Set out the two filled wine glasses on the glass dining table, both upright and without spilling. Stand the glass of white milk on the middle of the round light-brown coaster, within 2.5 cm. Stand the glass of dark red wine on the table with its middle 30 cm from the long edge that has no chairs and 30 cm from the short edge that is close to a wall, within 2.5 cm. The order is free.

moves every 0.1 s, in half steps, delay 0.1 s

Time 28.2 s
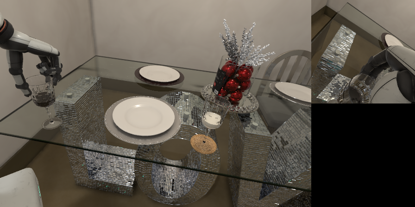C533 R404578388492600502531501595071t521516677i534608678m508608678r486557594l470555585e416496253

Rt501520498i499493499m500491498r500500496l501501496
Rt501519498i499490499m500489498r500500496l501501496
Rr500500496
Rr500500496l500501497
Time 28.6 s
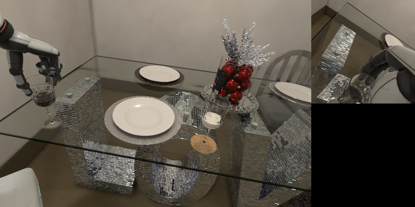C533 R404579388492600501531501595066t522520677i533608678m509607678r486557589l470557580e416496253

Rr499501496l500501497
hold
Rt500519498r500501496l500501497
hold
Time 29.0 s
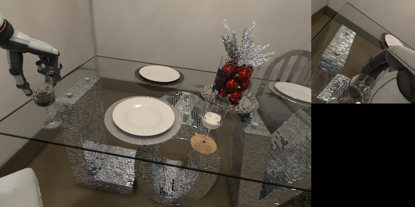C533 R404579388492600502531501595066t522519677i533607678m509606678r486558584l470558576e416496253

Rr500501497l500501497
hold
Rr499502498
hold
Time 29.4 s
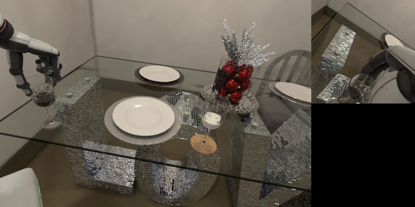C533 R404579388492600501531501595066t521519677i533607678m509606678r486559581l469559573e416496253

hold
hold
hold
R501496498
R501492498
